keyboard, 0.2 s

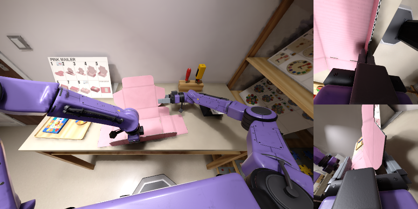R 21 508 472, -100 9 -2, 3 55 83, 92. L -108 564 223, 1 100 1, 17 1 -99, 7. Base. Camera 616, 0 77 64, 100 0 0

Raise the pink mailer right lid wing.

R> d12 r2 w1 k2 l1 x6 L> k1 x7
